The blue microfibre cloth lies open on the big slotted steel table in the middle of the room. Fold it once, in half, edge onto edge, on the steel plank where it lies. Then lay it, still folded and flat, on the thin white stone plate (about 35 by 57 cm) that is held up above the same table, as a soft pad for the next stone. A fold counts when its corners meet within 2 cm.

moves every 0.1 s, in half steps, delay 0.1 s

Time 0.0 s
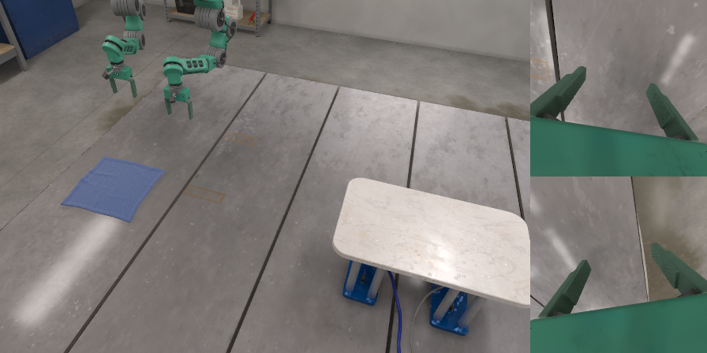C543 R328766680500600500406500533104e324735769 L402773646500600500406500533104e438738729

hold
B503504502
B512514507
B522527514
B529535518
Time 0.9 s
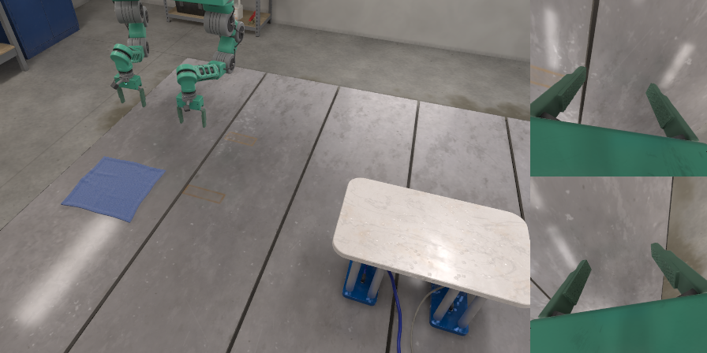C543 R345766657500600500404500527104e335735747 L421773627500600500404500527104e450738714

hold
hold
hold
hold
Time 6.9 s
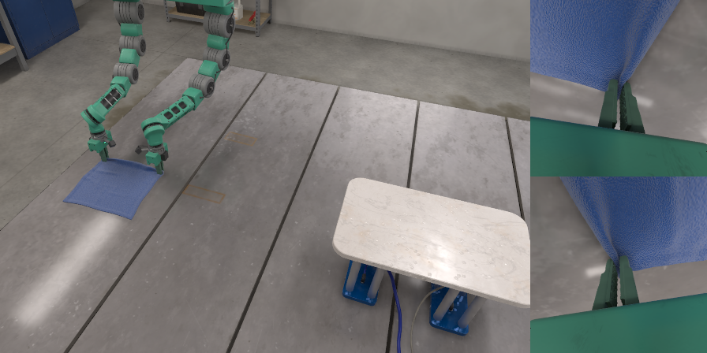C543 R318808598499600494472494404007e330746696 L386808578499600495528505596007e428744667

R512454544508500498500 L512454544508500498500
R516444556508500498500 L513444554506500498500
R518442568 L518442568
R521450577 L522450579
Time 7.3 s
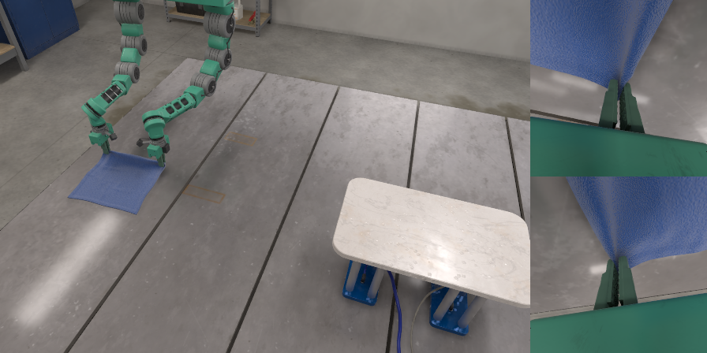C543 R320799607500600499472499404004e331747703 L388799587500600499528501596006e431745674

R523456583 L523454583
R522452581e511510566 L522452581
R518444563e507502546 L518444563e518498543
R512436544 L512436544
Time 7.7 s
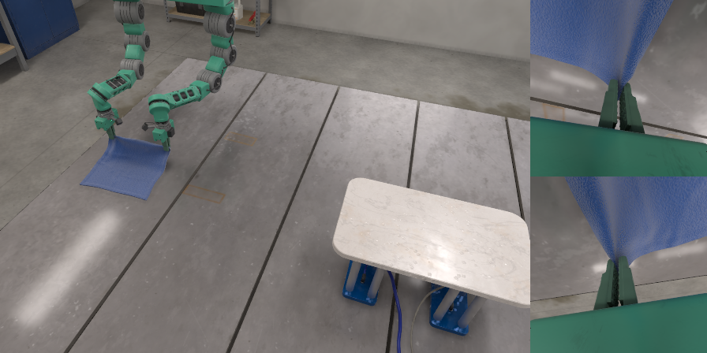C543 R325790624500600499472499404004e333749716 L393790603500600499528501596006e436747686

R506442523 L506442523502500499500
R504452511 L504452511
R502474506 L502474506
R501490502 L501490502
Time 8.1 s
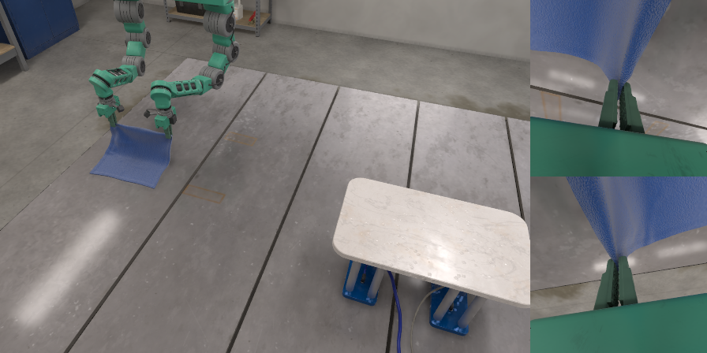C543 R326779628500600500472500404004e333746718 L395779608500600499528501596006e437744688

hold
hold
hold
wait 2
R496500482 L495500478
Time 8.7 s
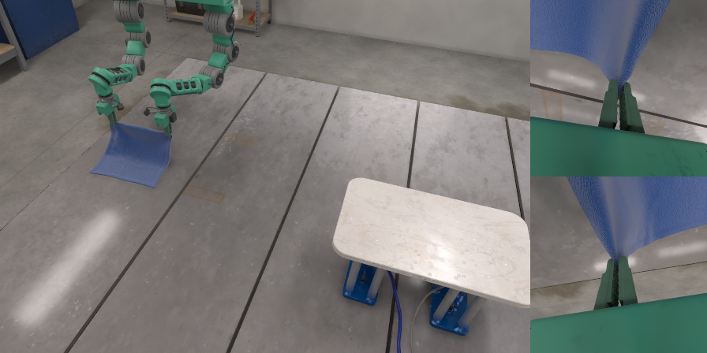C543 R326778628500600500472500404004e333745718 L395778608500600500528500596006e437744688

R491500461 L489500453
R485498435 L482498426
R481498422 L477498411
R479506416 L478506406
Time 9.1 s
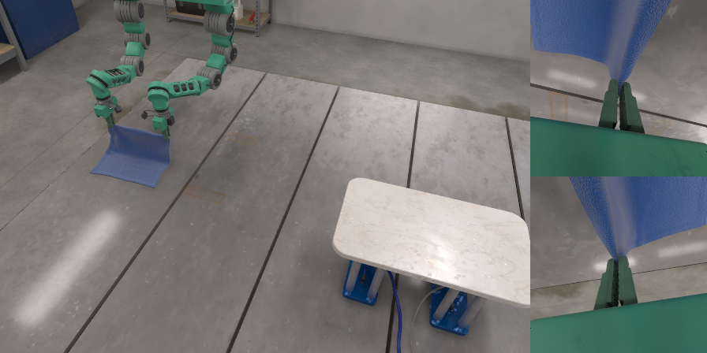C543 R324779620500600501472500404004e332743708 L392779598500600500528500596006e432740677

R480520418 L479518410
R480534420498498501500 L479534416
R478546421 L478546419
R479552423 L479552423
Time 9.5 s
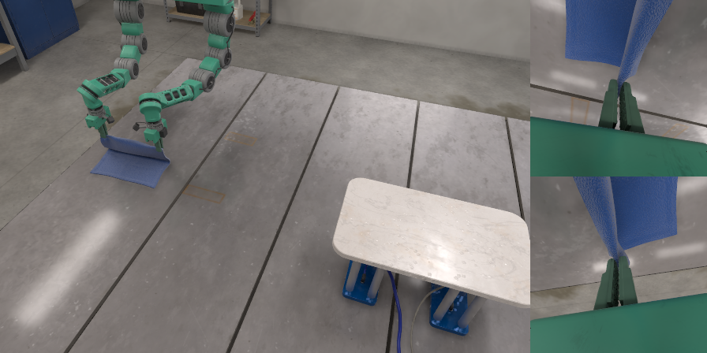C543 R320783603500600501473501404004e330739693 L387783580501600501528499596006e426735663

R479556429 L481556428
R483560440 L485560440
R487566454 L489566453
R491560465 L492560469
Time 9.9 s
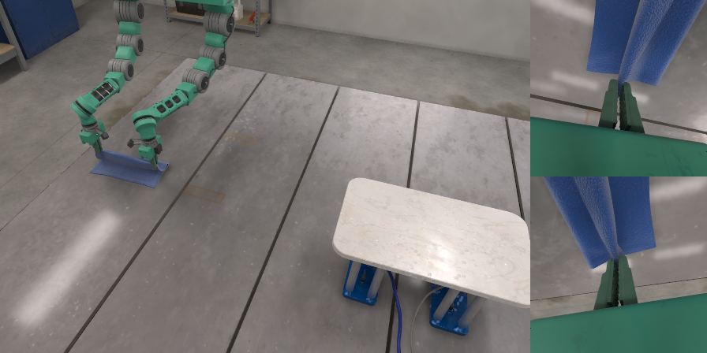C543 R316794590500600501473501404004e328733683 L384794567501600501528499596006e422728652

R493550473 L495550478
R494536475 L495538485
R495530478 L496530489
R498516486 L498516494
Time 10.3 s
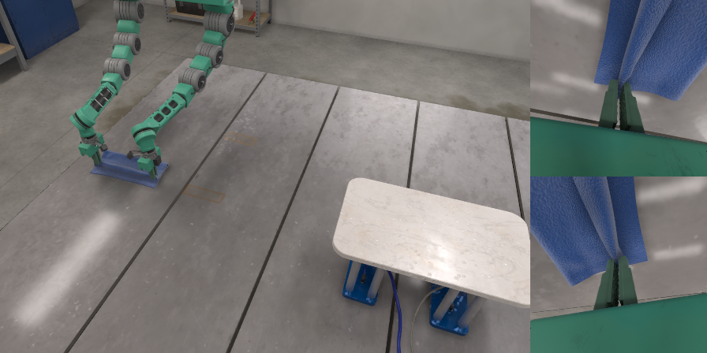C543 R315804584500600500473500404004e327729677 L383804563500600500528500596006e420725647

L499506498
hold
L501502502
hold
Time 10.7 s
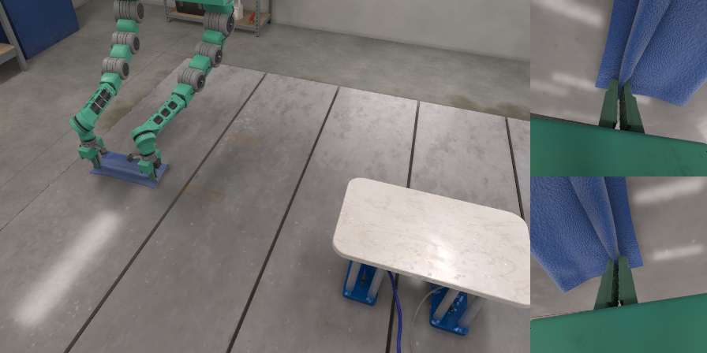C543 R314805583500600500473500404004e327728676 L382805562500600500528500596006e420725647

hold
hold
R499498498500500500540 L499498498500500500540
R499498496500500500540 L499496496500500500540
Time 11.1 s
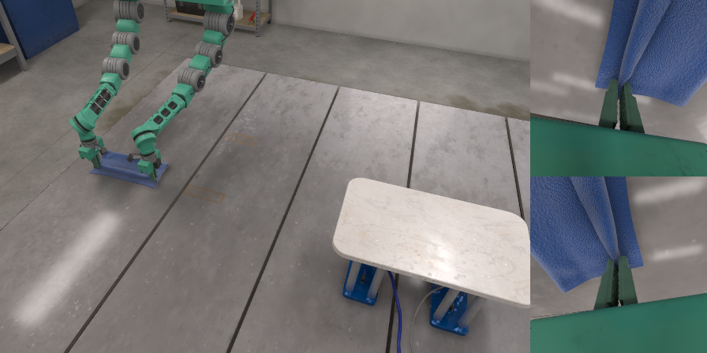C543 R314805583500600500473500404004e327728676 L382805562500600500528500596006e420725647

R498494492500500500540 L498492492500500500540
R498490492500500500540 L498490492500500500540
R497486490500500500540 L497488490500500500540
R498484492500500500535 L498484492500500500535
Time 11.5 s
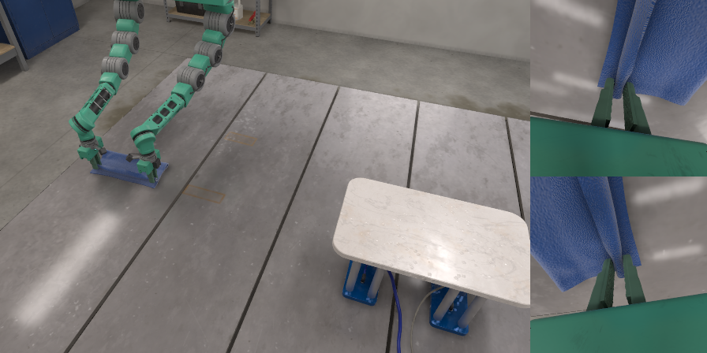C543 R314804582500600500473500404025e326726675 L382803561500600500528500596025e420722646

R498468492 L499468496
R498452492 L500454500500496500500
R498452494 L502460506503478501500
R500466500 L504474511505460503500
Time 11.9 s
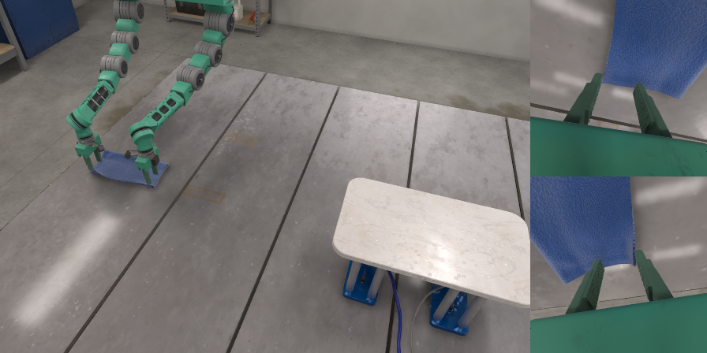C543 R314797580500600499473499404055e326724674 L382797560500600500525500597056e420722646

R501476502 L503488516505446503500e508512510
R501484504 L504496518505440503500e508518510
R501486504 L504498518505438503500e508516510
R501484502e499506498 L503496516505438503500e508510512
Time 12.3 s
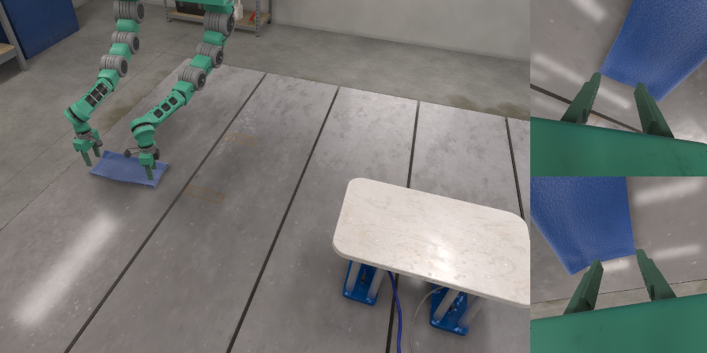C543 R314792581500600500473500404055e326724675 L382794563498600502488497599056e422724648

R500484500e499508498 L503496516504440501500e509510514
R501486502e500508500 L504500518504440501500e509510514
R501484504 L504502518505438503500
R502488508 L503508516505438503500
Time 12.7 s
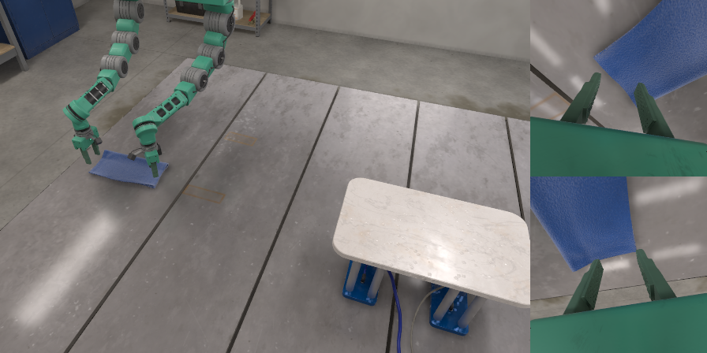C543 R314788581500600500473500404055e326725675 L383794566495600504448495585056e424726651

R502490508 L503512516505438503500
R502488508 L503510516503440503500
R502490506 L503510516503442503500
R502492508 L503510516505446503500
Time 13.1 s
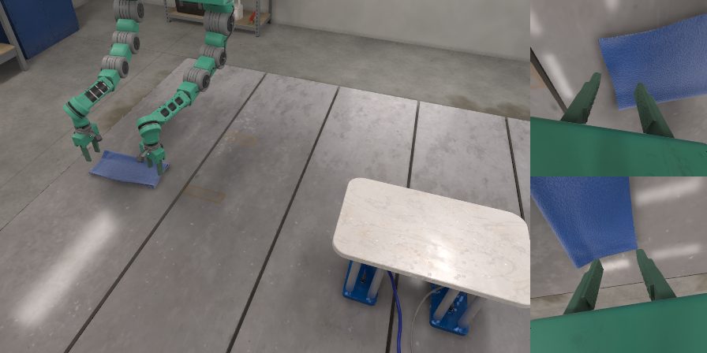C543 R314786582500600499473499404055e327726676 L384796570491600503417491555056e426729655

R502492506 L502508514504456501500
R501492504 L501506508503468501500
hold
L501502502500494500500
